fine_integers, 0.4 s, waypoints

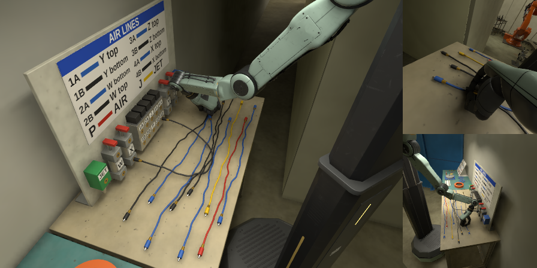R 592 66 0, 29 -19 -94, -63 -78 -3, 0, tips 20 45 127, 25 70 129, 8 54 76, -14 50 68. Base. Camera -316 602 762, 66 -36 -66, -48 -88 0
59232,6613,-34,28393,-10097,5209,0,2009,4497,12718,2461,7047,12889,822,5390,7580,-1369,5046,6806,0,0,0

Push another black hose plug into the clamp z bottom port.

59176,6611,-109,28406,-10051,5200,20,2357,5490,12273,2597,6100,12545,822,5490,7428,-1370,5240,6568,26,-1,5
